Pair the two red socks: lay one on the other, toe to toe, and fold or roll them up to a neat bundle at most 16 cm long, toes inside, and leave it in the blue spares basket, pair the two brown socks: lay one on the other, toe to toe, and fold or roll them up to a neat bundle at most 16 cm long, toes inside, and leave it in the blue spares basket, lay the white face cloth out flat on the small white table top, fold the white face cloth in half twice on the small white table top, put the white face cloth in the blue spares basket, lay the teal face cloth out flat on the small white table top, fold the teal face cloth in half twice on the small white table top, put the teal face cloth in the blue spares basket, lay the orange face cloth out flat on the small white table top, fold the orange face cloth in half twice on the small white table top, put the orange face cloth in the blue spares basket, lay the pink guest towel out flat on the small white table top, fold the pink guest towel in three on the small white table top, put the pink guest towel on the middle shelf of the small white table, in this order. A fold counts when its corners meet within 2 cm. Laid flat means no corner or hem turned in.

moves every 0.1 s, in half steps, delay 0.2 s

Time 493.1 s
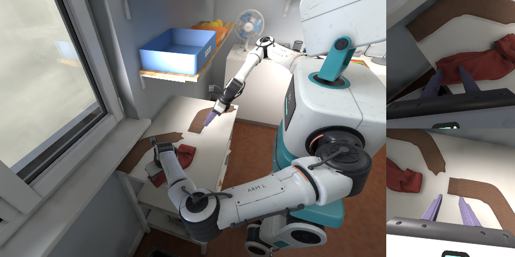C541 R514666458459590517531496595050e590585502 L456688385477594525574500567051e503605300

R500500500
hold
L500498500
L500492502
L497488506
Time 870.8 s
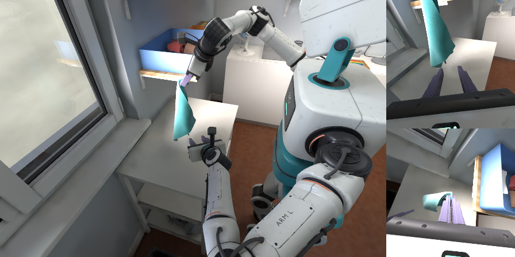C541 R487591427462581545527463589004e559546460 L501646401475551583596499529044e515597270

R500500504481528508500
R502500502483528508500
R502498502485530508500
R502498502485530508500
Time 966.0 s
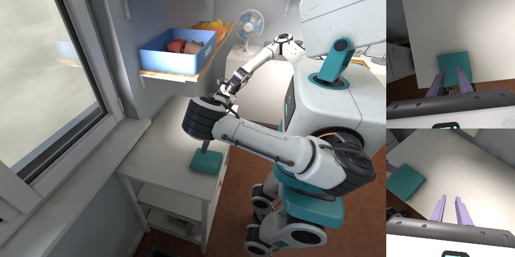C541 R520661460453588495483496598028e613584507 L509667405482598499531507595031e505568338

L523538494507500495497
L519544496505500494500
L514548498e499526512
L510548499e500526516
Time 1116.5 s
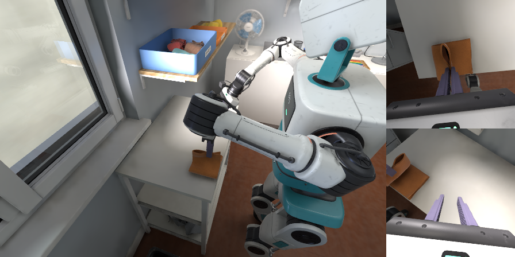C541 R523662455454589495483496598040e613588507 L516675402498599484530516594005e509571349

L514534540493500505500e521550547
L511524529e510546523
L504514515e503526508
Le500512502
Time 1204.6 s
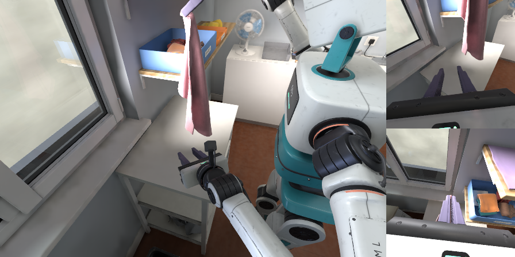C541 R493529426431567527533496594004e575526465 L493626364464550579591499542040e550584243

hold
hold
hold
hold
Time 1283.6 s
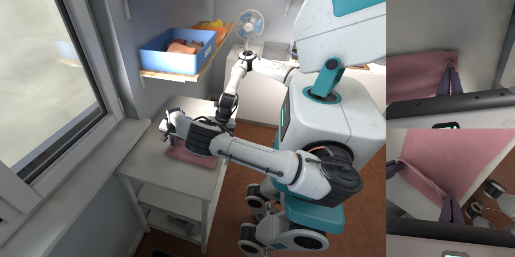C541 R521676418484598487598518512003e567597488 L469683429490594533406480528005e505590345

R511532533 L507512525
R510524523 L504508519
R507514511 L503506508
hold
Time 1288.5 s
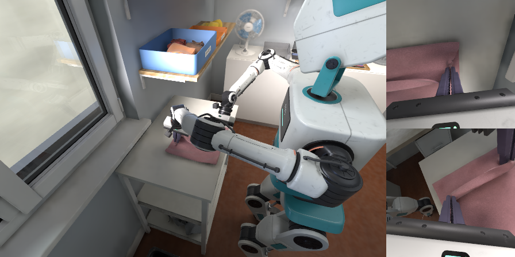C541 R522682424471580448442528576003e597602504 L472685437490594533406479529005e508593352

R491454469510504503500 L494468483497530510500
R487460466510506503500e463468486 L496472481497532510500
R484468466508506501500 L496478477497532512500
R485478468506504501500 L495484473497532512500
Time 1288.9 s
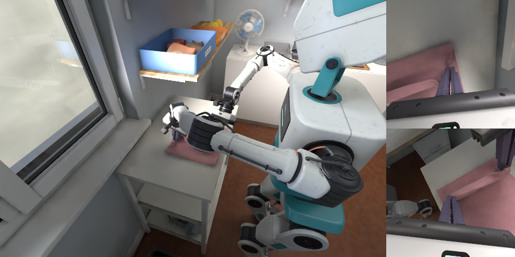C541 R520672418468583454445522580003e593597503 L471679434489593534415474546005e507589347

R487484470506502503500 L493486471497532510500
R489486471506504503500 L489488471495532510500
R489486469506504501500 L489490469495532512500
R489488469506502501500 L489492469495532512500
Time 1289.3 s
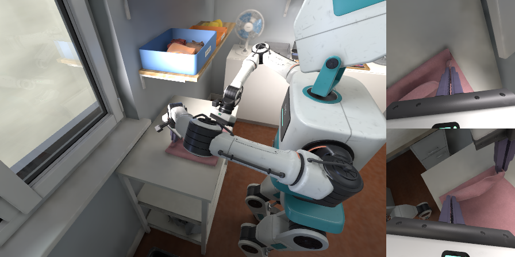C541 R517668411466585460447518583003e584592499 L470675428490593534432468566005e504585340

R489490469506502501500e461486474 L487494468495532512500
R489492469504504500500e464486476 L485496470495532512500
R489494471504504500500 L485496472497532512500
R489496471504502502500 L485496474497532512500
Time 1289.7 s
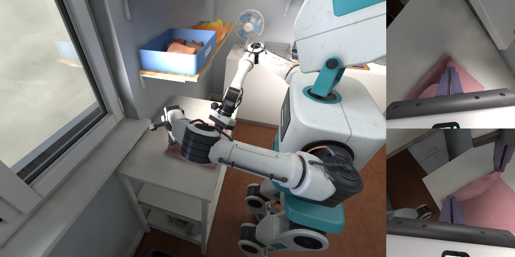C541 R514665404465586464449514585003e576590494 L467673422490594533453466581005e503584334

R491498471506502501500 L483498474495532512500
R491500471506502501500 L483500472495530512500
R491502471506502501500 L483502472497530512500
R491506473506502501500 L483504474497532512500
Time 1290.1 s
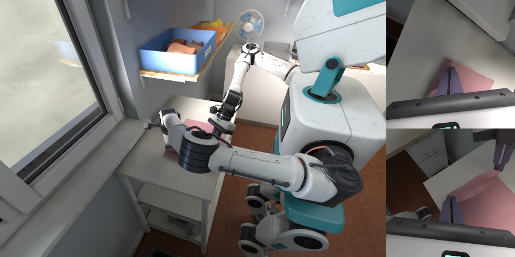C541 R512664398464588468451511586003e568589489 L464672416489594533477466591005e501585328

R491510475 L485504474495532512500
R491510473504500500500e470496463 L489504475495532512500
R489508471506500501500 L490504477497532512500
R487508470506502499500 L492504477497530512500
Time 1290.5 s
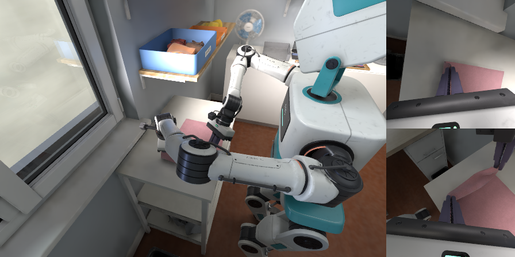C541 R510666391463589472452508587003e561589482 L461673410489594533503468595005e500586322

R489510471506502499500 L493504475497530514500
R493510473506500501500 L493506475495532513500
R493510473506500501500 L493508475495532512500
R491510475 L493508475497530512500
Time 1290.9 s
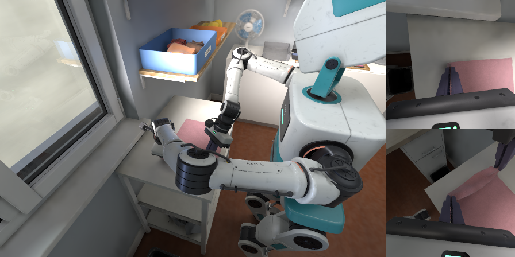C541 R507668385464590476452504588003e554588473 L459674405487594533528472592005e500588316

R491512473504500498500 L495508475497530512500
R491514475506500499500 L495510475495532513500
R492518477506500499500 L495512475495532513500
R494522477506500499500 L495514475495530513500
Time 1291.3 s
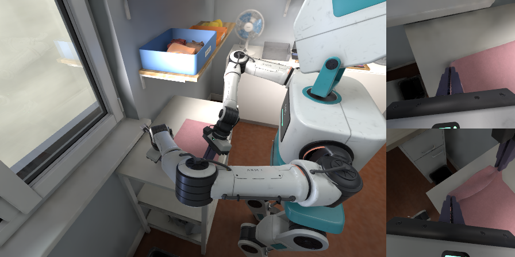C541 R505671379465591479452501588003e549590466 L458676400487593533551478583005e500589311

R495522475506500499500 L495514475495530513500
R493522473506502499500 L493518471495530513500
R491524469e485510456 L491520469495530512500
R485526456502502500500e484512446 L486520458495530512500e505506470
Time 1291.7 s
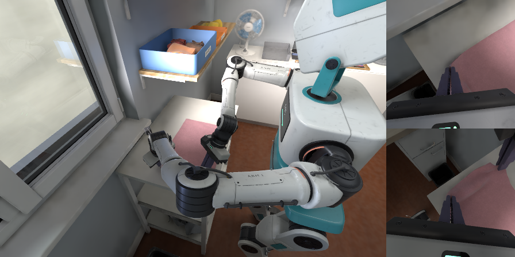C541 R504675373466593484453498588003e545592458 L457679394484593533571488569005e500591306

R480522446502502500500 L481518448495528512500
R479518437502502500500 L478516441497522508500
R479514435500502502500 L480516440497516506500
R480506446500502502500 L483510448497510506500
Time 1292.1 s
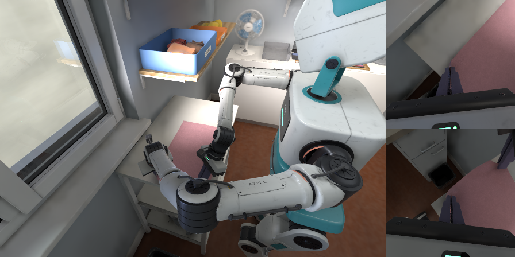C541 R500681363467593486454496589003e541595446 L454683384483593533585497552005e501593300

R486502460 L488506461498506504500
R492502479 L494504477
hold
L500500500
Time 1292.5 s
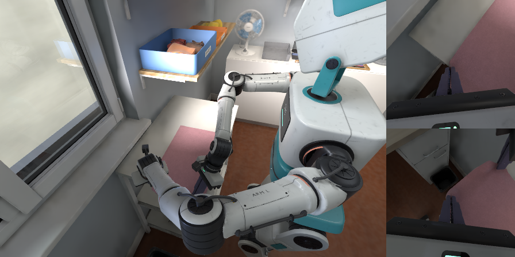C541 R496682352466593487455496589003e540599433 L450685374483593533589500546005e503596292

L500500500500502500500
hold
L500500500
hold
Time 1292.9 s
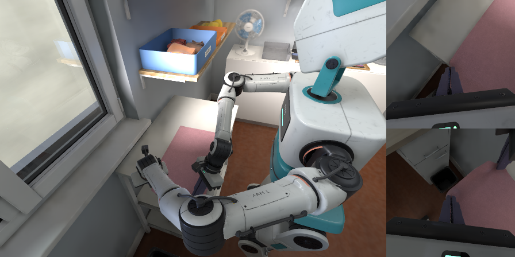C541 R496682352466593487455496589003e540599433 L450685374483593533589500546005e503596292

R500492498500500500540 L498492500500500500540
R501480494500500500540 L494480495
R502468496500506500540 L492466497500496500540
R506460501500514498540 L496458504502486500540
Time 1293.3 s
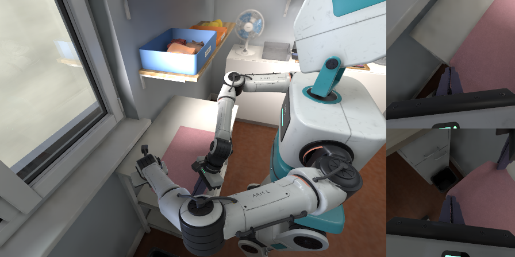C541 R496681352466593487455496589003e540599433 L450684374483593533589500546005e503596292

R507462509500522496521 L497458512502478502540
R508474515502526496500 L500470514502472502522
R508484517502526496500 L502482514504474502500
R506492515500522498500 L505490513504480502500
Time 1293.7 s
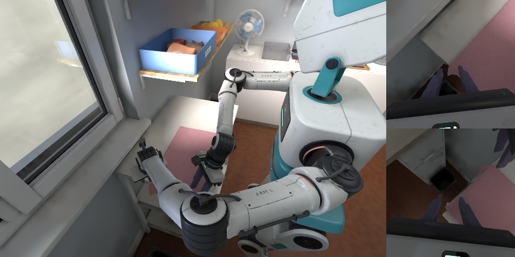C541 R497673353466594491466497594049e540594433 L449676375478592532583500556050e504591291

R503494508500514498500 L503496508502486500500
L502498504500494500500e499488508
R500500500
hold
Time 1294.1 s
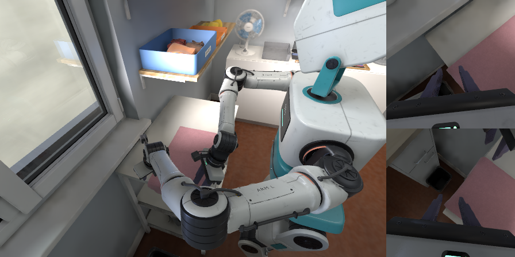C541 R499671356467594496479497598049e540593432 L449674377473592530574500567050e504587292

hold
hold
hold
hold
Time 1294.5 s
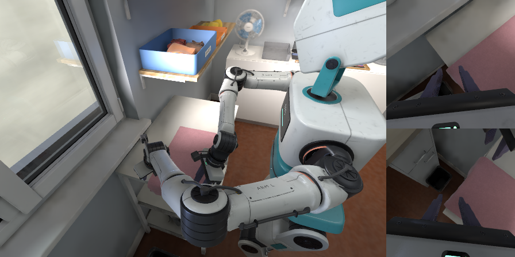C541 R499671356467594496479497598049e540593432 L450674377473592530574500567050e504587292

hold
hold
hold
hold
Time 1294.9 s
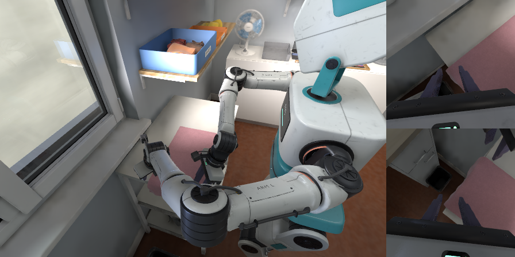C541 R499672356467594496479497598049e540593432 L450674377473592530574500567050e504587292

hold
hold
hold
hold
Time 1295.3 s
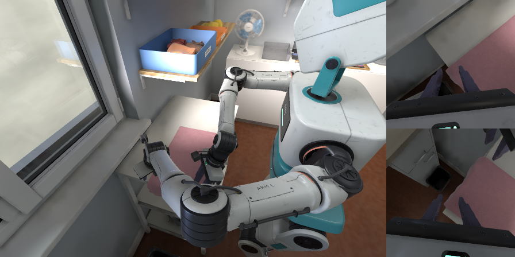C541 R499672356467594496479497598049e540593432 L450674377473592530574500567050e504587292

hold
hold
hold
hold
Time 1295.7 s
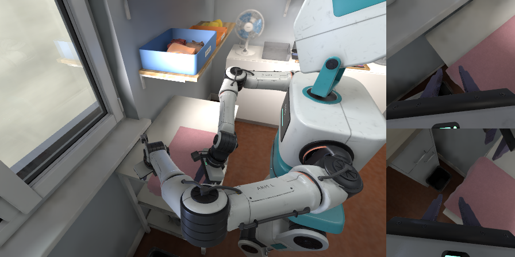C541 R499672356467594496479497598049e540593432 L450674377473592530574500567050e504587292

hold
hold
hold
R508500521500506502500 L502502522502494502500
R517500546500514502500 L507502547502486502500
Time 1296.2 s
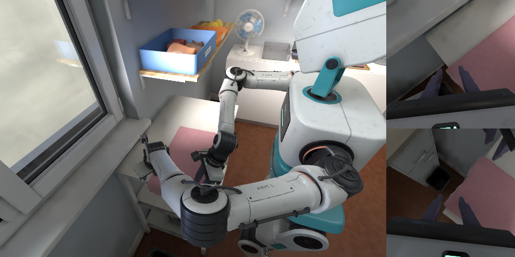C541 R499672356467594496479497598049e540593432 L450674377473592530574500567050e504587292

R525502567500520502500e505482547 L515502568502482502500
R530502578500522502500 L518502578504478504500
R531504582500522502500 L519506583504478504500
R529506582502520502500 L519510583504478504500
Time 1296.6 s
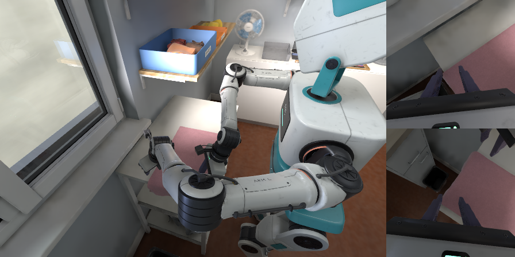C541 R503672367465594500490497599049e541589442 L452674388468591528566500575050e501585304

R529512582502520502500 L518510580504480504500
R532516580502520502500 L518508580504482504500
R534518580502518502500e518498554 L519510583504482504500e506508591
R533518582502516502500e522496557 L519514583502484504500
